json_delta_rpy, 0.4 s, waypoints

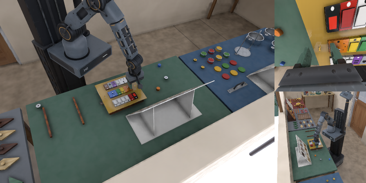R 469 76 72, 3 6 -100, -43 -90 -7, 56. Base. Camera 878 -544 919, -33 53 -78, 80 59 6

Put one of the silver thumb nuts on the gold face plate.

{"arm": {"position": {"x": -0.7, "y": 0.8, "z": 23.4}, "rotation": {"roll": -3.3, "pitch": 1.7, "yaw": 0.2}}}
